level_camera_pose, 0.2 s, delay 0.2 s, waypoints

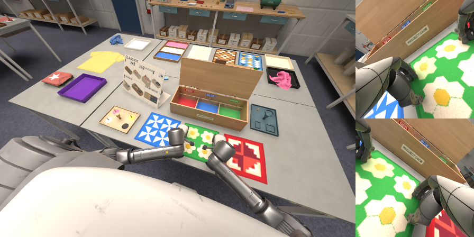R 233 728 302, 0 100 0, 32 0 95, 49, tips 13 18 134, 25 84 135, 6 83 135, -11 82 131. L 41 728 366, 0 100 0, -32 0 -95, 48, tips 13 -19 134, 25 -83 135, 6 -82 135, -11 -82 131. Base. Head 20 54. Camera 744, 0 81 58, 100 0 0
R558682325500600500532500595049t500500500i500500500m500500500r500500500 L510682341500600500468500405048t500500500i500500500m500500500r500500500 B500500500 E500500

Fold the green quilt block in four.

R558682325500600500532500595037t501505500i500493500m500493500r500492500 L510683341500600500469500405036t501495500i500507500m500506500r500508500 B499500500 E500499
